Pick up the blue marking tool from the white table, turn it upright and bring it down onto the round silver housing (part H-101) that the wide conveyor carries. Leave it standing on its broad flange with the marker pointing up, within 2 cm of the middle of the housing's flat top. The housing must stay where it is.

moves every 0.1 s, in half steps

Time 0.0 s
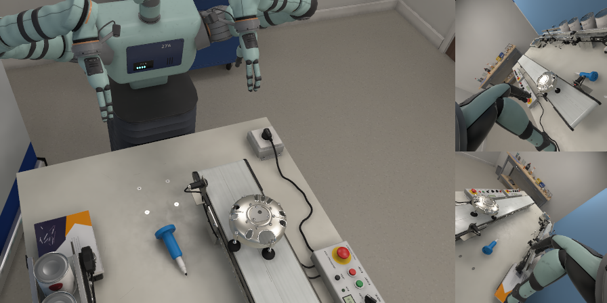C549 R445684441500600502536502407080t513490603i518589604m503589605e370673479 L530686479501600501464499593081t513510603i518411604m503410605e572672549

R500498503 L500498503
R500504500 L500504500
R502520499e504524489 L502520499e500512500
R502540496501500502500e507546482 L500540497501500502500e501526502
R502552496e506560478 L502552496e505542496
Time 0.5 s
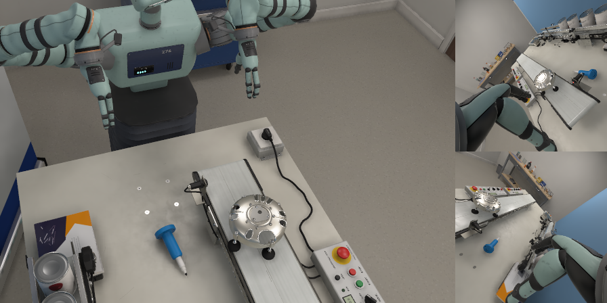C549 R446690441500600502536502407080t513490603i518589604m503589605e370678477 L530692479501600502464498593081t513510603i518411604m503410605e572675550

R500552497e503560480 L502552496e506544495
R500544503e501556482 L500544503e505544494
R499536508e504552482 L499536508e504542492
R497528510e505548484 L497528510e502538493
R497516510499500498500e509544486 L497516510499500498500e500534493
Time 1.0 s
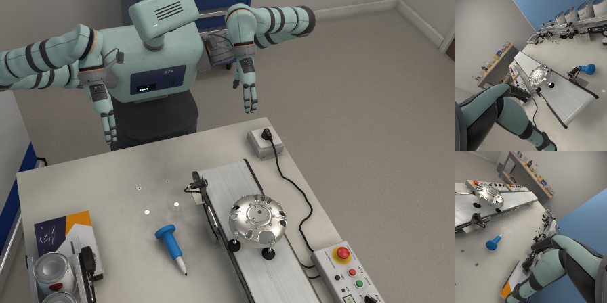C549 R446703441500600502536502407080t513490603i518589604m503589605e370693472 L531705479501600502464499593081t513510603i518411604m503410605e574686549

R497500510 L497500510
R498492507 L498492507
hold
hold
hold
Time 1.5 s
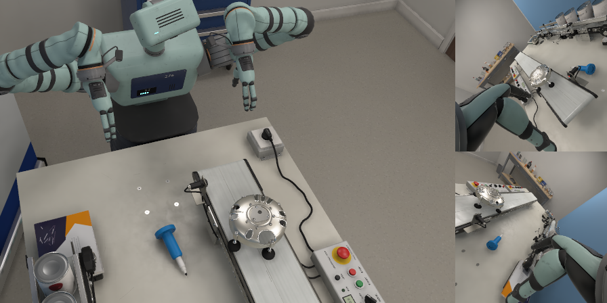C549 R445702442500600502536502407080t513490603i518589604m503589605e371696472 L530704480501600501464499593081t513510603i518411604m503410605e573688549

R513508488503508500500
R525514476504516499500
R536518468506524498500
R544524465507528500500
R546530461507532500500
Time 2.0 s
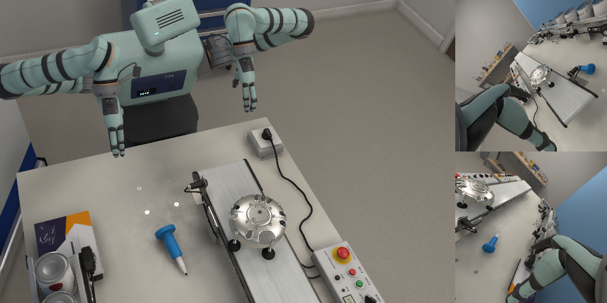C549 R454708434501600508516508402080t513490603i518589604m503589605e380694467 L530705479501600502464499593081t513510603i518411604m503410605e573688549

R546534455509536498500
R546536455508536497500
R545540456508536497500
R544542459509536498500
R543544460509536498500
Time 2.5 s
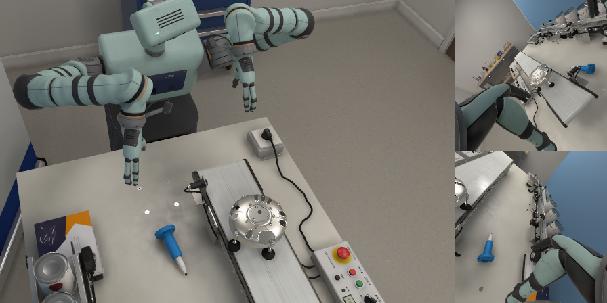C549 R465718422506599515486516402080t513490603i518589604m503589605e397695461 L530705479501600502464499593081t513510603i518411604m503410605e573688549

R541548462508536497500
R540550460508536497500
R538552461509538498500
R537554462509536498500
R536556465508536497500
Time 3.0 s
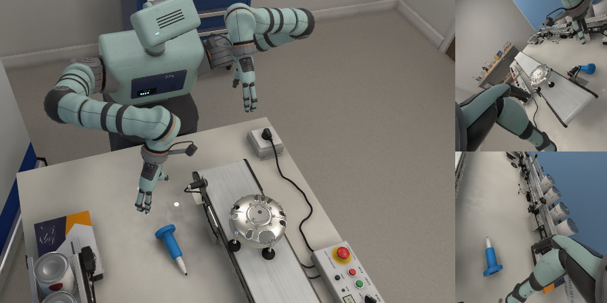C549 R477734411515596522451526417080t513490603i518589604m503589605e415701457 L531705479501600501464499593081t513510603i518411604m503410605e573688549

R534558469508536497500t500502501i500498501m500497500
R530562470508536497500t500505501i500495501m500495500
R526566471508536497500t500504501m500495500
R520570477509536498500t500506500i500495500m500495500
R518572484509536498500t500504501i500498500m500499500
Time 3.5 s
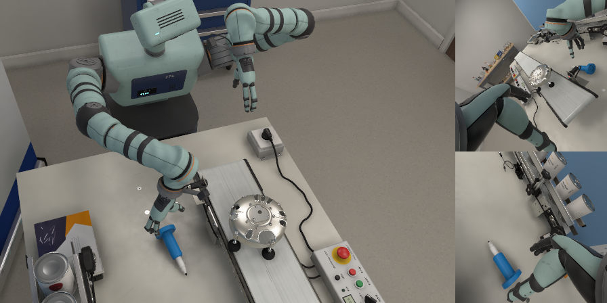C549 R484753403524594524427534441074t513496604i518582605m503583605e433712456 L531705479501600502464499593081t513510603i518411604m503410605e573688549

R514566489508534497500t500514501i500492501m500496500
R511558494506530498500t500503500i500498500m500499500
R504546499506524498500t500511501i500493501m500496500
R501534502504518499500t500494499i500503499m500499500
R498518504
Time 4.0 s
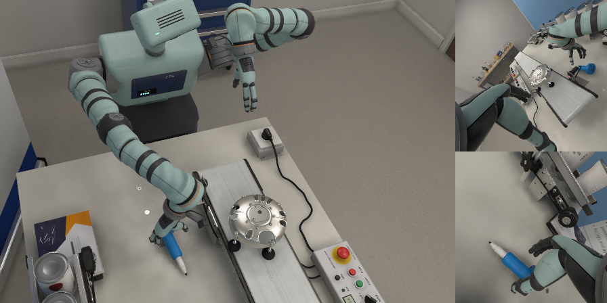C549 R487767402531592524416538462064t513503605i518578606m504580605e445723458 L531705479501600502464499593081t513510603i518411604m503410605e573688549

hold
hold
hold
hold
R494514505
R492534506499500498500t500503500i500496500m500497500
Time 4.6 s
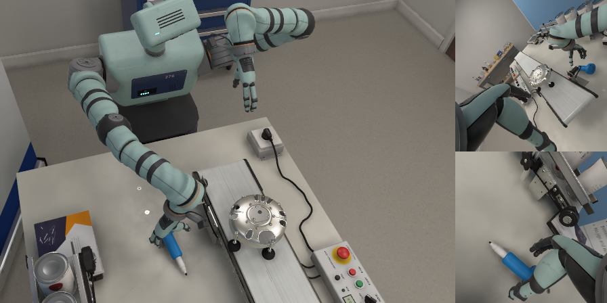C549 R487768402531592523416538462070t513498604i518581605m504580605e444724457 L531705480501600501464499593081t513510603i518411604m503410605e573688549

R492550506t500505500i500494500m500495500e481538484
R492556506t500505500i500493500m500495500e486546488
R494548505t500505500i500494500m500495500
R495534504t500505500m500495500
R496522505t500503500i500497500m500499500
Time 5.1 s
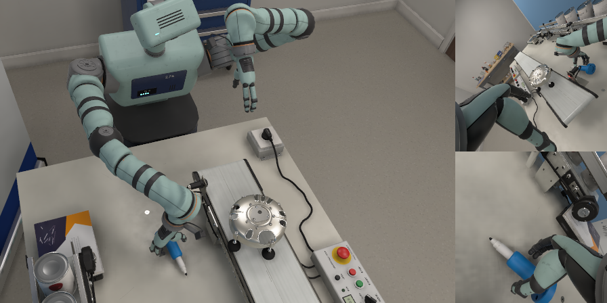C549 R486782402531592523416538462055t513505605i518572605m504573605e439732454 L531705479501600502464499593081t513510603i518411604m503410605e573688549

R496512505t500511500i500492500m500497500
R496506505t500502500i500498500m500499500
Ri500502500
hold
R497496502t500502500i500496500m500497500
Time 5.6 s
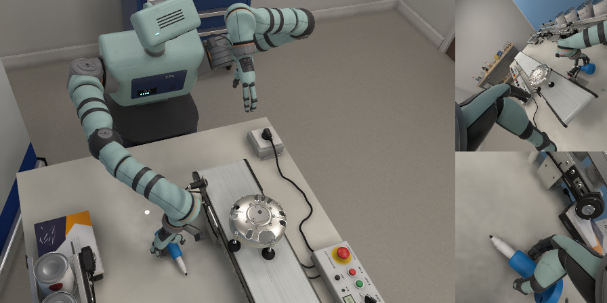C549 R486784403531592523416538462050t513509605i518571605m504572605e438733453 L531705479501600502464499593081t513510603i518411604m503410605e573688549

Rt500505500m500495500
Rm500495500
Rt500504500i500495500m500495500
Rt500504500i500495500m500495500
Rt500504500m500495500
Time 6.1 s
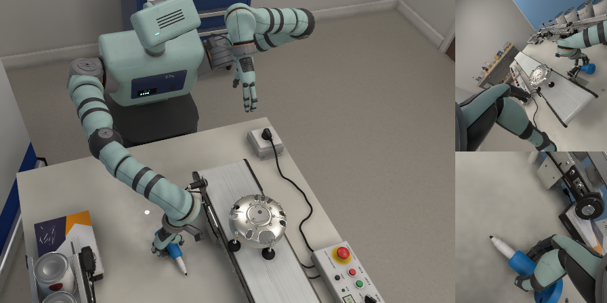C549 R486784402531592523416538462038t513514605i518564605m504565605e438733453 L531705479501600502464499593081t513510603i518411604m503410605e573688549

Rt500504500i500496500m500495500
Rt500504500i500496500m500495500
Rt500504500i500496500m500495500
Rt500501500i500501500m500499500
Rt500509498i500495499m500498499
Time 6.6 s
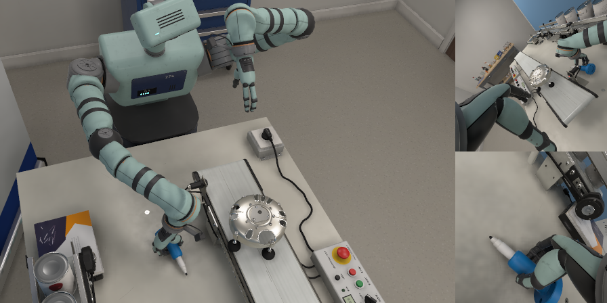C549 R486784402531592523416538462029t513517605i518559605m504559606e438733453 L531705479501600502464499593081t513510603i518411604m503410605e573688549

Rt501519495i500490497m500495498
Rt502525492i499485496m500492497
Rt502523493m500491497
Rt502523493i499484496m500490497
Ri500484495
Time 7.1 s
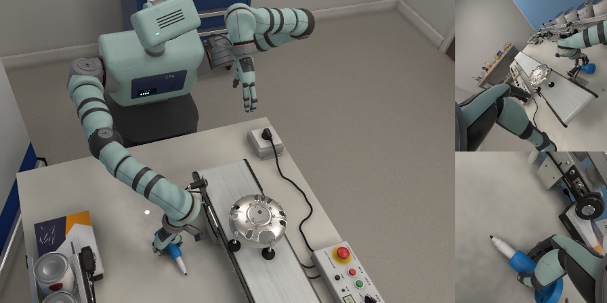C549 R486784402531592523416538462025t513520604i517558605m503559605e438733453 L531705479501600502464499593081t513510603i518411604m503410605e573688549

hold
hold
hold
hold
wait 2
R495494506
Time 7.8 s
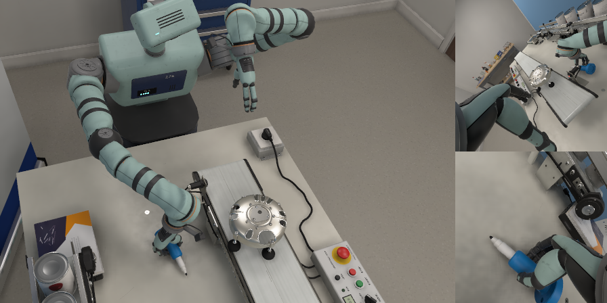C549 R486784403531592523416538462025t513520604i518557605m503558605e438733453 L531705479501600502464499593081t513510603i518411604m503410605e573688549

R493492508
hold
hold
hold
R501486502
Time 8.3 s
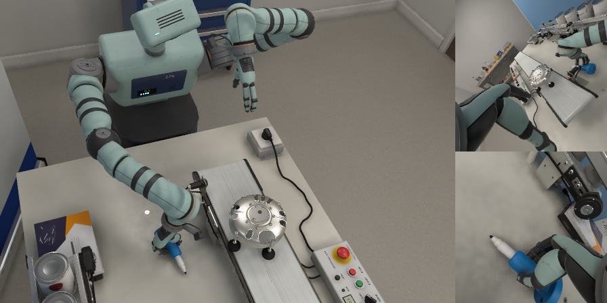C549 R486783403531592523416538462025t513520604i518557605m503558605e437733453 L531705479501600502464499593081t513510603i518411604m503410605e573688549

R503472500
R501452502
R497440502
R495458504
hold
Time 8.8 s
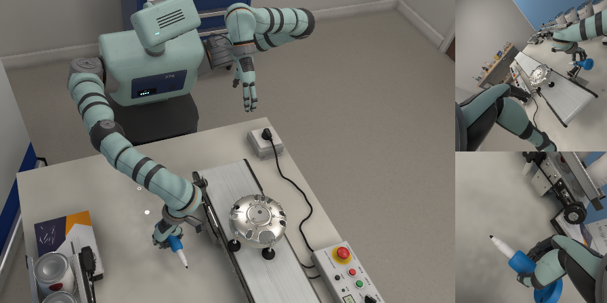C549 R486773402531592523416538462025t513520604i518557605m503558605e440727455 L531705480501600501464499593081t513510603i518411604m503410605e573688549

hold
hold
R497470502499500496500
R497442502497498492500
R498428504491492484500
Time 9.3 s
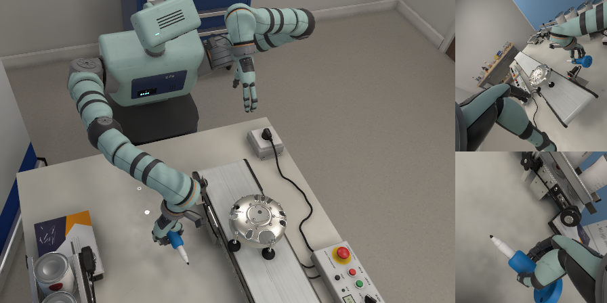C549 R487765402535591521418541459025t513520604i518557605m503558605e439723455 L531705479501600502464499593081t513510603i518411604m503410605e573688549

R496426505486488475500
R495432504486486471500
R495440504486486471500
R498444504486486471500
R502444503484486469500
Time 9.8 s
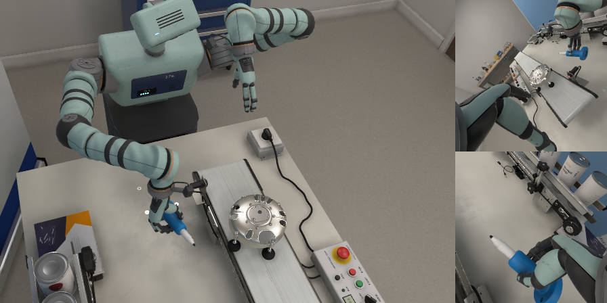C549 R488749402556582515437553443025t513520604i518557605m503558605e420719451 L530705479501600502464499593081t513510603i518411604m503410605e573688549

R505444504484486469500e460516493
R504444502484486472500e468520494
R504444502484486472500e468518497
R506446505484484469500
R509446506484484469500
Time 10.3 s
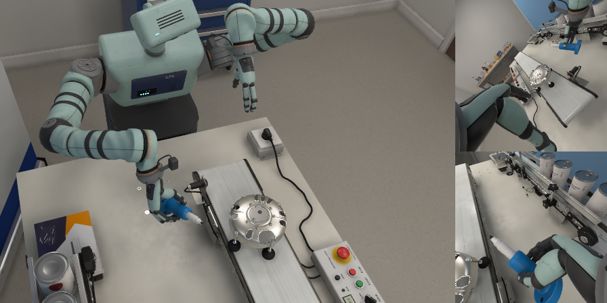C549 R491734402575565513462557427025t513520604i518557605m503558605e409722449 L530705479501600502464499593081t513510603i518411604m503410605e573688549

R512448503486486471500
R515448504486486471500
R517450502483486470500
R520452503483486470500
R525454504486486471500
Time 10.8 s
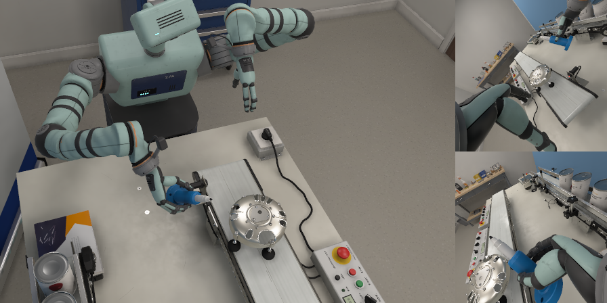C549 R497720402588545515488552415025t512520604i518557605m503558605e406727448 L530705479501600502464499593081t513510603i518411604m503410605e573688549

R531456504486486471500
R535460504484486469500
R540466503483486470500
R541468502483486470500
R544474502484486469500
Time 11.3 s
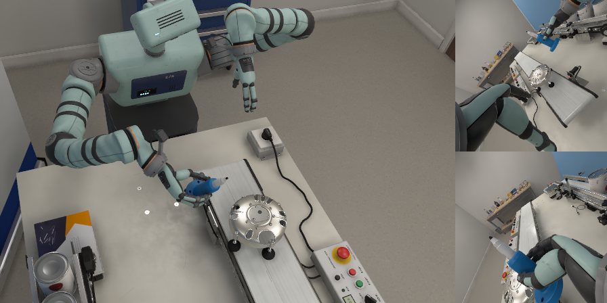C549 R508710402595522523513539409025t512520604i518557605m503558605e411734448 L530705479501600502464499593081t513510603i518411604m503410605e573688549

R548478504484486469500
R551484504484486469500
R552488503483488470500t504523492
R555494504483488470500e562542513
R558498504484486469500e570538517
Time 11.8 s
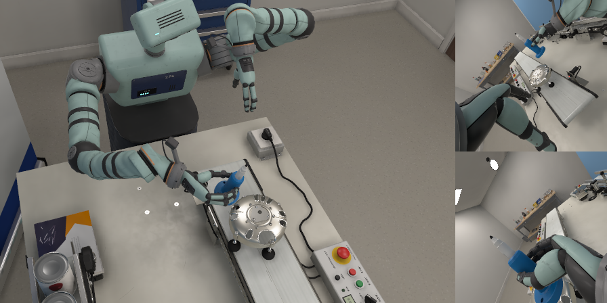C549 R523706403594500535534518408025t514520604i518557605m503558605e424744449 L530705479501600502464499593081t513510603i518411604m503410605e573688549

R562506503486486471500e575530523
R566514501484488472500
R565522504489492478500
R559530506496496488500
R542534509
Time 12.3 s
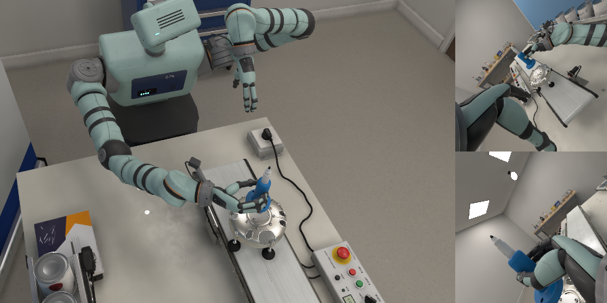C549 R539711403589487543544503410025t514520604i518557605m503558605e443748456 L531705479501600502464499593081t513510603i518411604m503410605e573688549

R523530508499500498500
R506518505
R498502504
R496496505500502500500t501523493
hold
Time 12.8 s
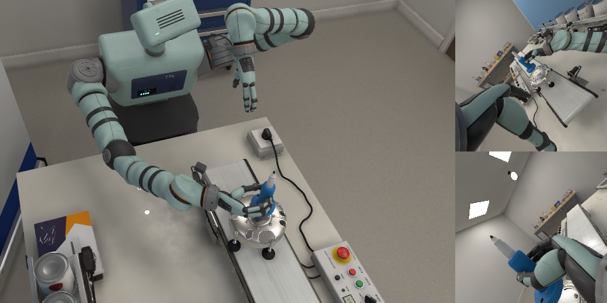C549 R543716403589486543544502410025t514520604i518557605m503558605e445749458 L531705479501600502464499593081t513510603i518411604m503410605e573688549

hold
R494508505
R491520504500500497500
R492524503499500496500
R494524505
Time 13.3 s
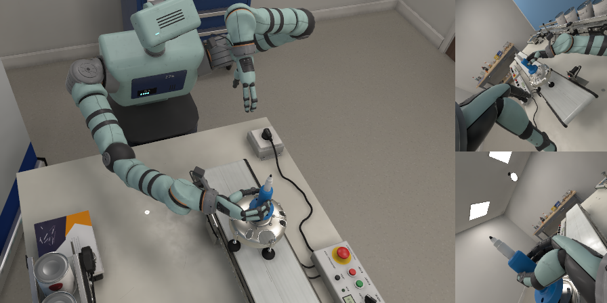C549 R543720404589485543544501410025t513520604i518557605m503558605e445753458 L531705479501600502464499593081t513510603i518411604m503410605e573688549

R495522506
R494514505
R494510502
R495506504
R496502505
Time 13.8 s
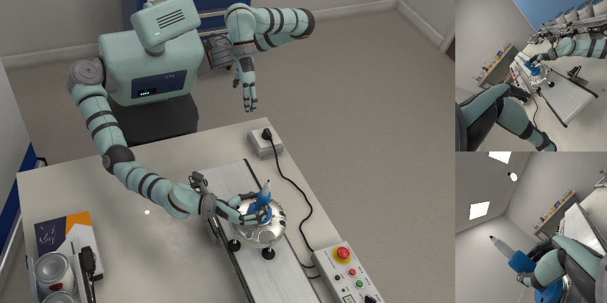C549 R542725404589485543544501410025t513520604i518557605m503558605e444757459 L531705480501600501464499593081t513510603i518411604m503410605e573688549

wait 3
Rt500512497i499492498m500495498
Rt499500500i499500500m500499500
Rt500499500i500501500m500501500
Rt500499500i500501500m500502500
Rt500499500i500502500m500502500
R494494502t500498500i500503500m500503500
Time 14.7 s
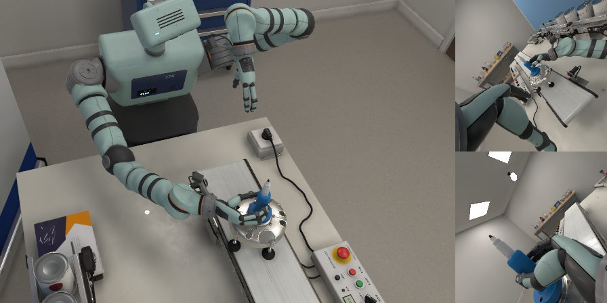C549 R542725404589485543544501410030t514517605i517560605m503560606e444757459 L531705479501600502464499593081t513510603i518411604m503410605e573688549

R482488496t499492500i500508500m500508500
R466482491t499488500i500513500m500512500
R450474483t499485500i500517500m500516500
R438464477t500483500i500518500m500517500
R431454474i500510500m500513499
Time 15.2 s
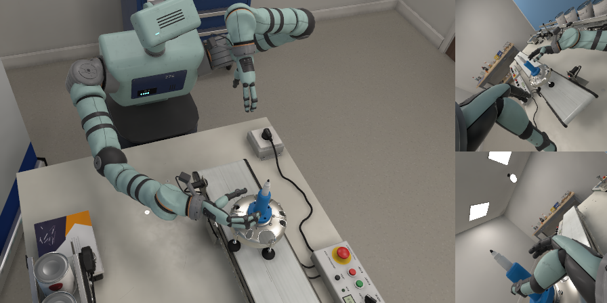C549 R534722400589485543543501410060t513503605i518576606m503575606e438756456 L531705479501600501464499593081t513510603i518411604m503410605e573688549

R430450473i500506499
R440452477i500502500
R455460486
R474476495
R490490500
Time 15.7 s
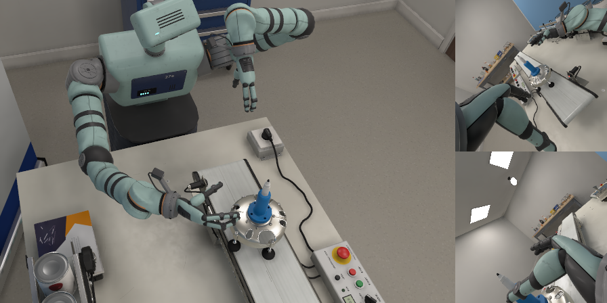C549 R519710393589485543544501410079t513494605i518586605m503586605e430750452 L530705479501600501464499593081t513510603i518411604m503410605e573688549

hold
hold
hold
hold
hold
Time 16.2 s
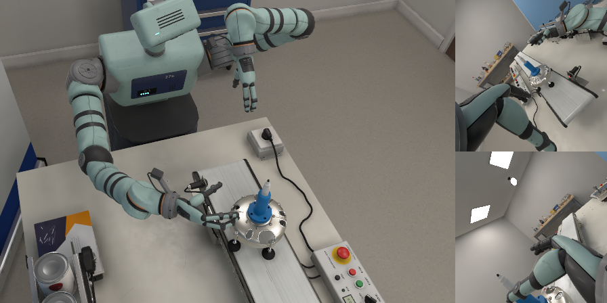C549 R519710393589485543544501410079t513494605i518586605m503586605e430750452 L530705479501600502464499593081t513510603i518411604m503410605e573688549

hold
hold
hold
hold
hold
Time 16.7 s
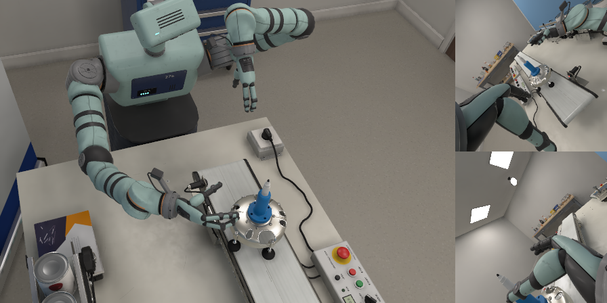C549 R519710393589485543544501410079t513494605i518586605m503586605e430750452 L530705479501600502464499593081t513510603i518411604m503410605e573688549

done
